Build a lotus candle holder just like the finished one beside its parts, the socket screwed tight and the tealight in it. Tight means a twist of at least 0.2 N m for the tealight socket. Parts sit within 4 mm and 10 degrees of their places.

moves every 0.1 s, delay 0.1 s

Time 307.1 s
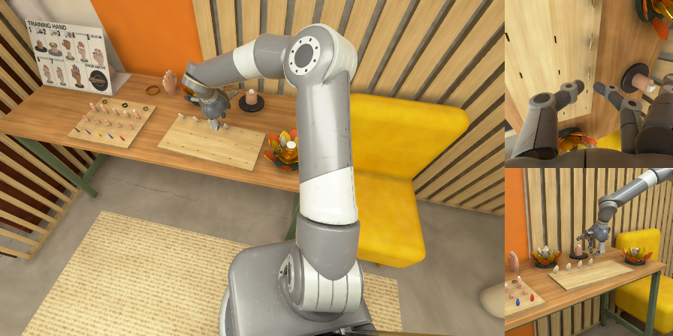C556 R467668424510593536526463589015t500480676i530624657m500518678r470625656e529560346 E490556

R502518507t500506500m500495500
R501516505
R501509503t500506500m500495500
R501503501t500506500m500495500
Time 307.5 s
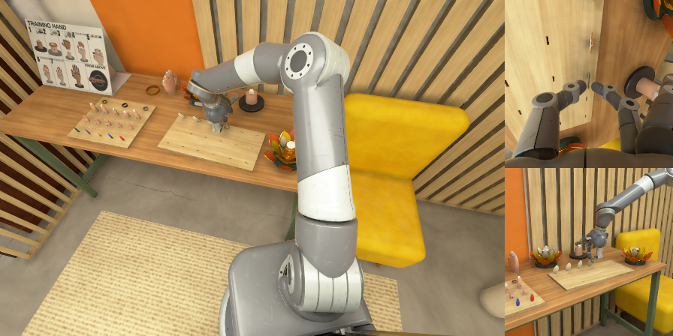C556 R468675427510593536526463589005t500485676i530624657m500513678r470625656e528564348 E490556

Rt500506500m500495500
Rt500502500m500498500
Rt500503498i500498501m500494497r500498502
Rt500506496i500494505m500489494r500493506
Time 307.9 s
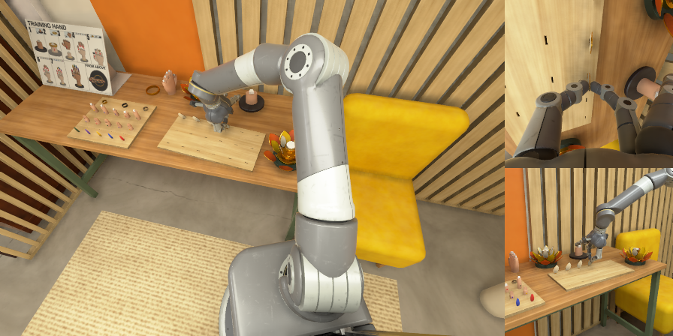C556 R468675427510593536526463589000t500489677i530624657m500511679r470625656e528564348 E490556

Rt500509495i500493506m500485493
R500497500i500492506m500487494r500493506e502496500
R500490500t500509496i500492506r500492506e502489500
R500483500i500492506r500492506e501481499
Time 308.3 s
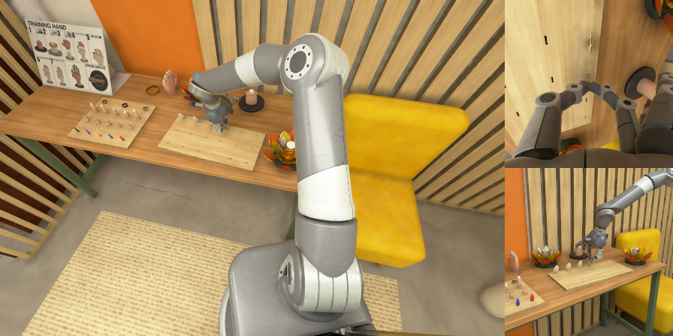C556 R468675427510593536526463589000t500489675i530616664m500509677r470618663e528563348 E490556

R500478500i500492505r500492506e501476498
R500475500i500492505r500492505e501474497
R501476500i500492505r500493505e501475498
R500479499i500492505r500496503e501477499
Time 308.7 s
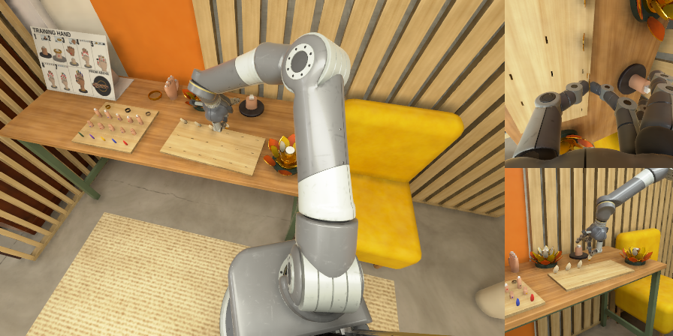C556 R468673427510593536526463589000t500489675i530606670m500509677r470608670e528562348 E490556

R500480500i500492504r500496502e500478499
R500481500r500501499e500478499
R500481500e500478499
R500481500i500496501e500478499
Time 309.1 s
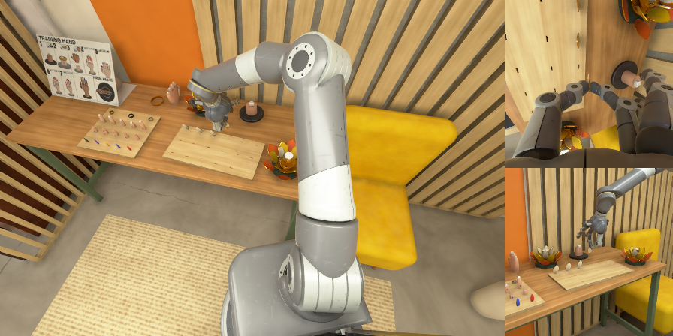C556 R468673427510593536526463589000t500489675i530598675m500509677r470601674e528562348 E490556

R500484500e500480500
R500491500e500484501
hold
hold
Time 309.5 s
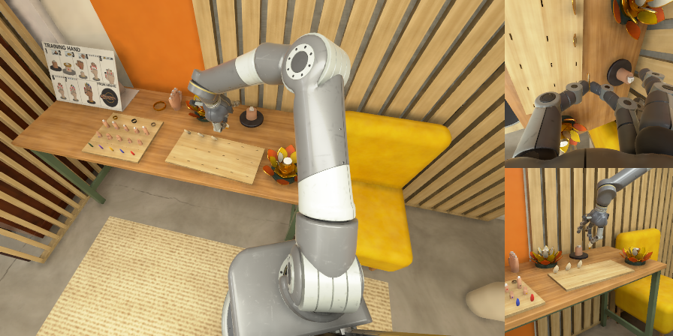C556 R468675428510593536526463589000t500489675i530594676m500509677r470602674e528564349 E490556

hold
hold
hold
R507494494
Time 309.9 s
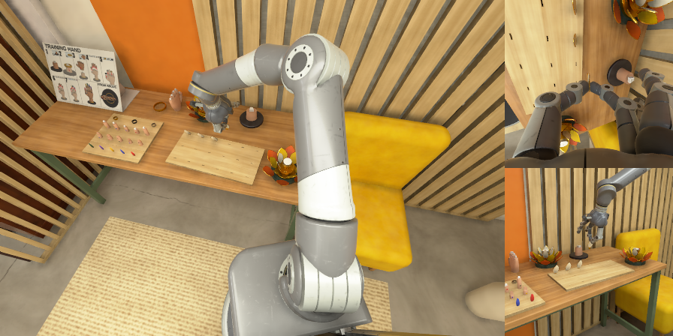C556 R468675427510593536526463589000t500489675i530594676m500509677r470602674e528564349 E490556

R516488486
R529486475500499500500
R540488468
R546491463499499500500e532468467
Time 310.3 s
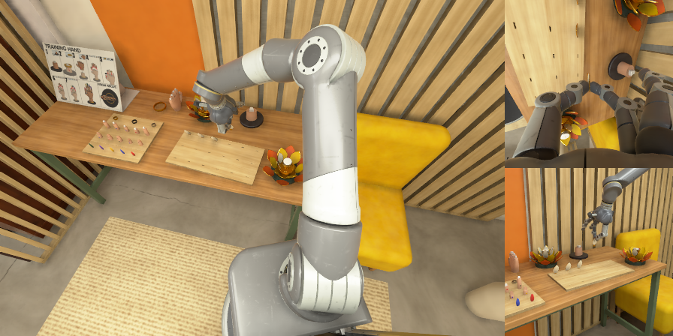C556 R477670419510593537525462589000t500489675i530594676m500509677r470602674e537553340 E490556

R548493461e531470464
R549496460499499499500e527471461
R549499460
R549502460
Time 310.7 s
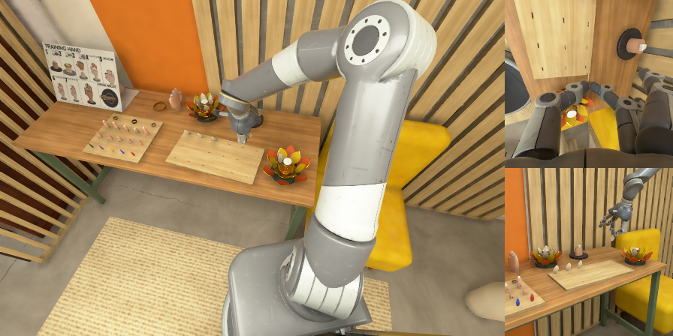C556 R499667402509593537524462589000t500489675i530594676m500509677r470602674e549540323 E490556

R549506461
R548512462498500500500
R546518464e510488472
R539526471499500500500e510496487
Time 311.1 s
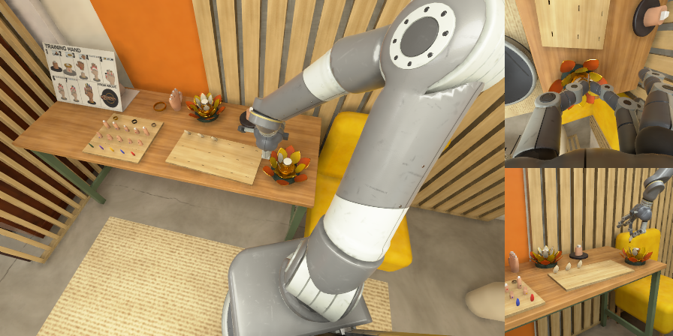C556 R520670385509593536523463590000t500489675i530594676m500509677r470602674e554532308 E490556

R530532479e509504503
R518532492
R507528502
R502522506
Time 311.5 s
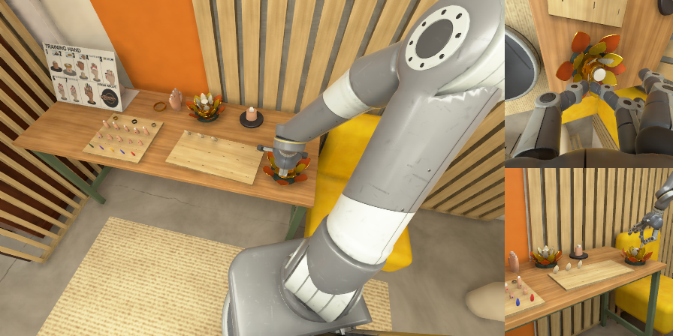C556 R531683379509593535523464590000t500489675i530594676m500509677r470602674e558537314 E490556

R502517505
R501510503
hold
hold
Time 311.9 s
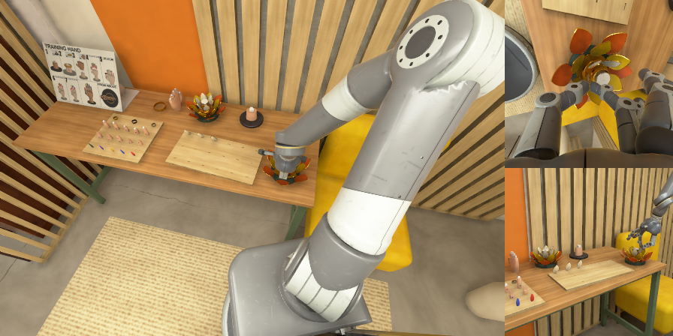C556 R532689380509593535523464590000t500489675i530594676m500509677r470602674e560541319 E490556

hold
hold
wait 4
R499504499500501501500
R499506498500502501500
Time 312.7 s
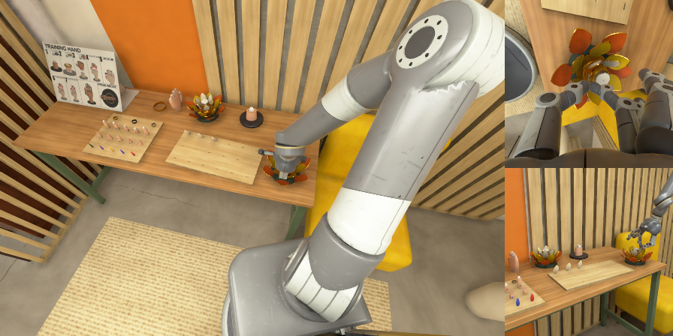C556 R532689381509593535524463590000t500489675i530594676m500509677r470602674e561541319 E490556

R501507498
R502506499
R502505500
R502505501
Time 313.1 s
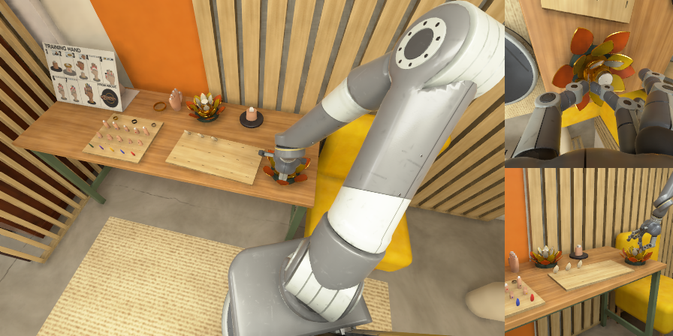C556 R532691380509593535525464590000t500489675i530594676m500509677r470602674e562542321 E490556

R501505501
R499505500
R499505500
R500504500
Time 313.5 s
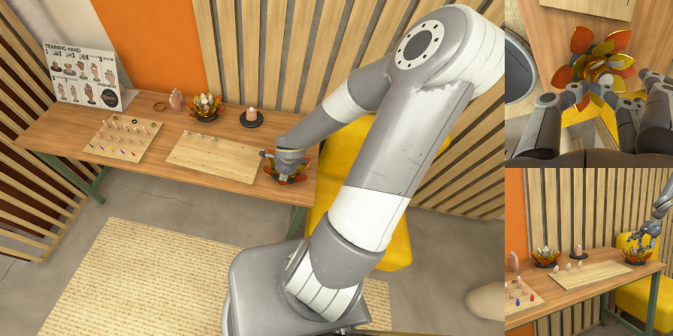C556 R533692380509593535525464590000t500489675i530594676m500509677r470602674e563544323 E490556

R500503500
hold
hold
Rt500506498m500490496r500505497
R500500500t500502499m500497499r500502499
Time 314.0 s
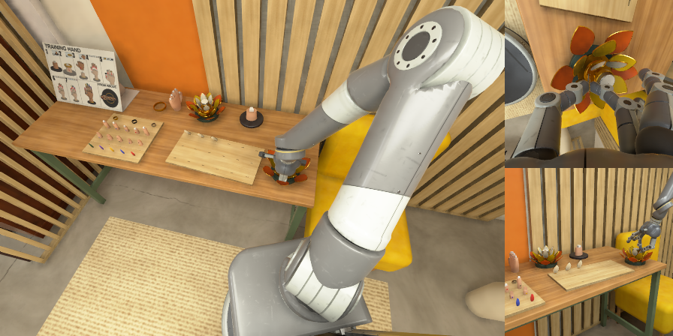C556 R533693380509593535525464590000t500489675i530594676m500509677r470602674e563544323 E490556

Rt500499500m500501500r500499500
Rt500498500m500502500r500498501
Rt500497500m500503500
Rt500496500m500504500
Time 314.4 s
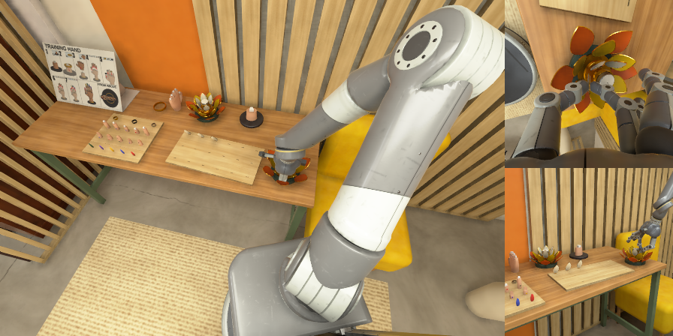C556 R533693380509593535525464590001t500487676i530594676m500511678r470602674e563544323 E490556

Rt500493500i500513493m500506500r500511493
Ri500517491r500514491
Ri500522488r500511492
R500500499i500515491r500507495
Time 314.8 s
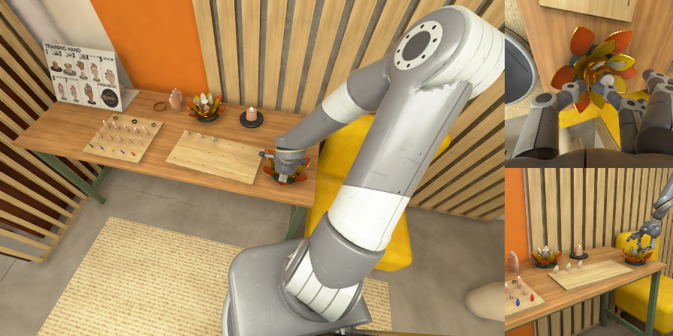C556 R533693380509593535525464590012t500481676i530607669m500517678r470612667e563544323 E490556

R499492496i500512491m500501500r500505496
R497484493t500499500i500507494r500507495
R494479493i500507494r500511490
R489479496i500505496r500509492
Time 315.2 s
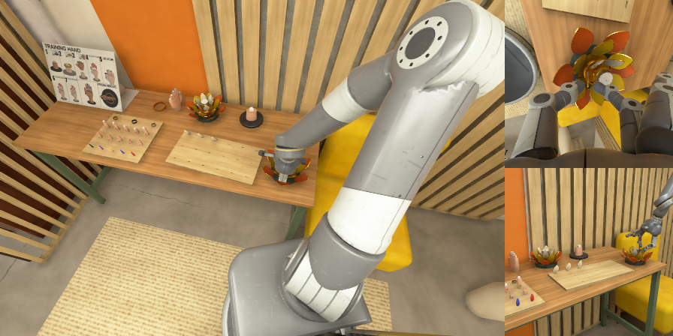C556 R532687379509593535525464590014t500480676i530620661m500518678r470616664e559538316 E490556

R474486508i500503497r500507494
R459495521
R451500528
R448501529
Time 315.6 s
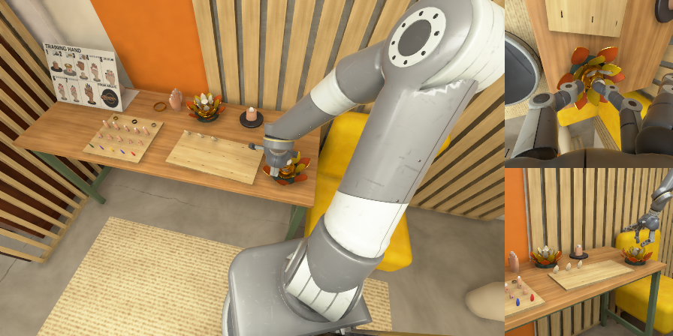C556 R518681384509593535525464590015t500480676i530624658m500518678r470625657e552539321 E490556

R447501529e484519531
R448502531e482521531
R448503531e478521529
R448503530501500500500e474522526
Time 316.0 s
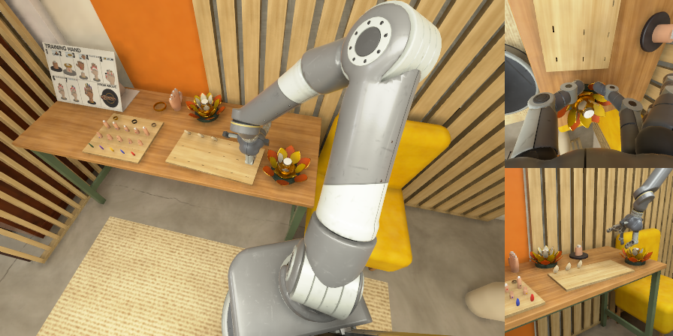C556 R495682397509593534525464590015t500480676i530624657m500518678r470625657e543549335 E490556

R448503530e471523524
R449503531e469523522
R449504531502500500500e467525521
R449505531e466527518
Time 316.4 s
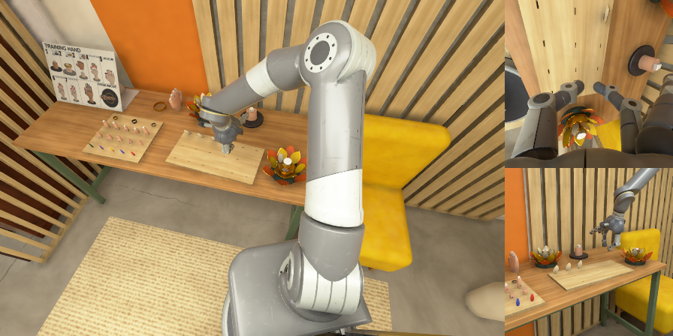C556 R471683411510593535526464590015t500480676i530624657m500518678r470625657e529561347 E490556

R451506530e465528515
R457507528e467527512
R470510522502499500500e476522509
R483512516
